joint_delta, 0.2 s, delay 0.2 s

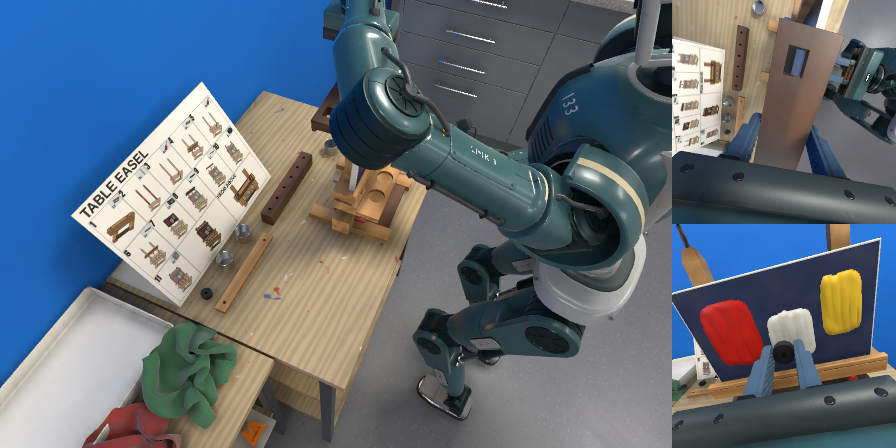R joints 10 10 -67 119 -62 -61 63, 402 59 235, 97 25 0, 25 -97 0, 24. L joints 128 33 -106 91 122 -96 -21, 449 148 430, 0 0 -100, -97 -25 0, 53. Torso joints 420. Base. Camera 89 699 921, 34 -46 -82, -80 -60 1

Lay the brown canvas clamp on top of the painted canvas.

R500500500499499501501476 L478386515434514524544490 B500500500
